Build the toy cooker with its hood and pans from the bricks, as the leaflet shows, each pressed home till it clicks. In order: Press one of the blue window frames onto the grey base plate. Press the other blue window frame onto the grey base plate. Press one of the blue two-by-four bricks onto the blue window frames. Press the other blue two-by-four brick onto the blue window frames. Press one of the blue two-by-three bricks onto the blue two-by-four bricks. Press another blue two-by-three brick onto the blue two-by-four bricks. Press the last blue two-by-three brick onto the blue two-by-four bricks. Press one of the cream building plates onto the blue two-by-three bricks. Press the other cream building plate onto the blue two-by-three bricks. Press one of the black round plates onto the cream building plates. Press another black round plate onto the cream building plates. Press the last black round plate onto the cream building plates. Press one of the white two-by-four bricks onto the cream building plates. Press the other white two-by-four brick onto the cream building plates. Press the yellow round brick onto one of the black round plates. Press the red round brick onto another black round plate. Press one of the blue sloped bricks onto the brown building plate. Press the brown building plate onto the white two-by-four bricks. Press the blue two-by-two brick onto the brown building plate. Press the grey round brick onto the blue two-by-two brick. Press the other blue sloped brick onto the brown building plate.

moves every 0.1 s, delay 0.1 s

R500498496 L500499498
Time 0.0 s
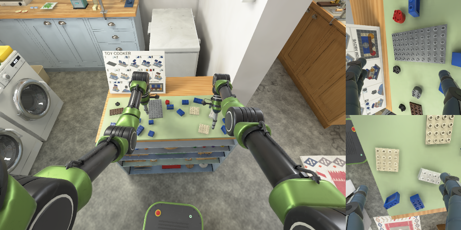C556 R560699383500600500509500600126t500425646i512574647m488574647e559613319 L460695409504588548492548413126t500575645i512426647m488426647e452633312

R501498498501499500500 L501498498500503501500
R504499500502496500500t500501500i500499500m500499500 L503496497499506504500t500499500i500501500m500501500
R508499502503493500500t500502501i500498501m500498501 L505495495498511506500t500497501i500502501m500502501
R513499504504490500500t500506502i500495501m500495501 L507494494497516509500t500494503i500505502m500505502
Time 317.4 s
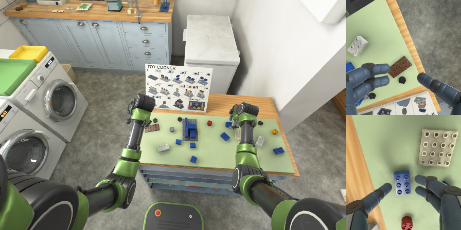C556 R592712379499600499490499400042t500470646i512529647m488529646e567648279 L455687365501600500418501557044t500531629i512470630m488470631e451654273

R496515502
R498512501
hold
R500503499
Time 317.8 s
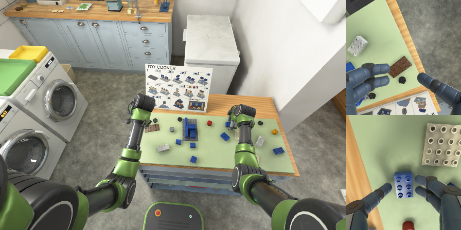C556 R591717380500600500490500400042t500470646i512529647m488529646e567647280 L455687365501600500418501557044t500531629i512470630m488470631e451654273

R500501499
hold
hold
hold
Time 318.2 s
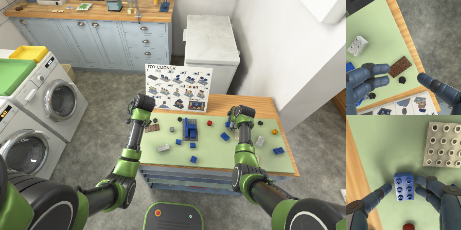C556 R591717380500600500490500400042t500470646i512529647m488529646e567647280 L455687365501600500418501557044t500531629i512470630m488470631e451654273

Rt500506500i500495500m500495500
hold
Rt500506500i500495500m500495500
Rt500506500i500495500m500495500
Rt500506500i500495500m500495500
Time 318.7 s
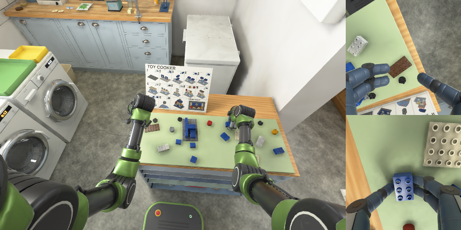C556 R591717380500600500490500400031t500476646i512524647m488524646e567647280 L455687365501600500418501557044t500531629i512470630m488470631e451654273

Rt500506500i500495500m500495500
Rt500506500i500494500m500495500
Rt500507500i500494500m500494500
Rt500502499i500494499
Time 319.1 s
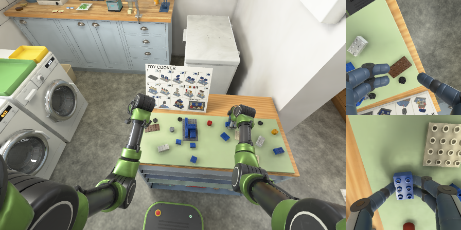C556 R591717380500600500490500400024t500480647i512521647m488521647e567647280 L455687365501600500418501557044t500531629i512470630m488470631e451654273

Rt500504498i500497499m500498499
Rt500509497i500494498m500495498
Rt500512497i500492498m500493498
Rt500511497
R499500499
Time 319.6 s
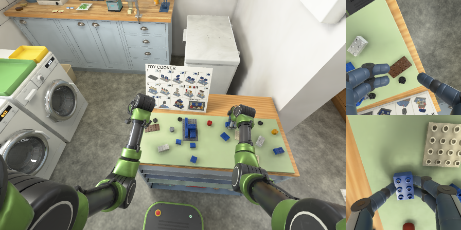C556 R591717380500600500490500400022t500482646i512521647m488521647e567647280 L455687365501600500418501557044t500531629i512470630m488470631e451654273

R499498499
R499495499
R499493499
hold
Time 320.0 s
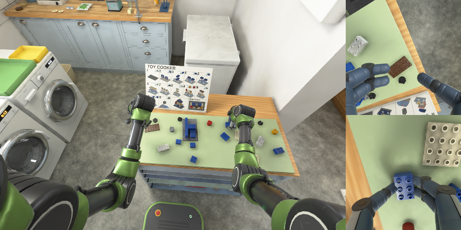C556 R591716380500600500490500400020t500483646i512520647m488521647e567648280 L455687365501600500418501557044t500531629i512470630m488470631e451654273

hold
hold
R500498499
hold
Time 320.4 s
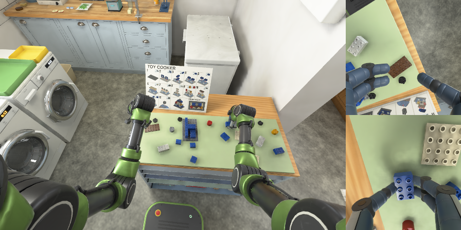C556 R591715380500600500490500400020t500483646i512520647m488521647e567648279 L455687365501600500418501557044t500531629i512470630m488470631e451654273

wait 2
R500489499500497500500
R499480498500492500500
R499476498500486500500
R498479498500481500500
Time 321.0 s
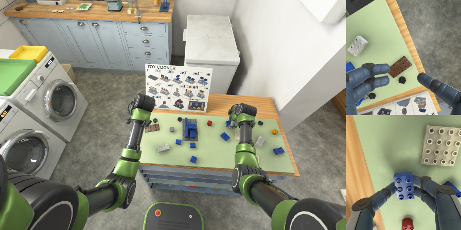C556 R591712380500600500494500400020t500483646i512520647m488521647e567648279 L455687365501600500418501557044t500531629i512470630m488470631e451654273

R493486500500479500500
R487491501500477500500
R480495501500477500500
R475497501500477500500
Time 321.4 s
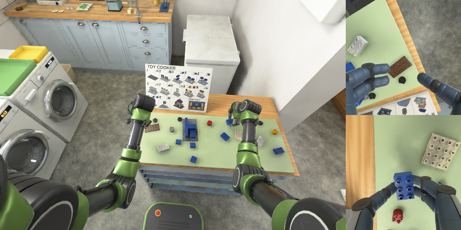C556 R589707380500600500516500401020t500483646i512520647m488521647e567648279 L455687365501600500418501557044t500531629i512470630m488470631e451654273

R471498501500477500500
R468499501500477500500
R466498500500477500500
R464498500500477500500
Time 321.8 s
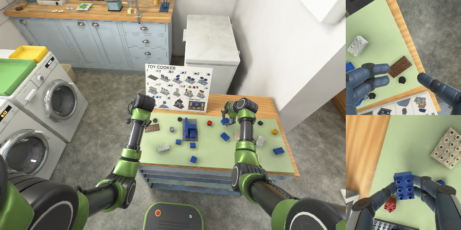C556 R579707381501600500545500411020t500483646i512520647m488521647e566647281 L455687365501600500418501557044t500531629i512470630m488470631e451654273

R463498500500477500500
R462498501500477500500
R462498501500477500500
R462497501500477500500
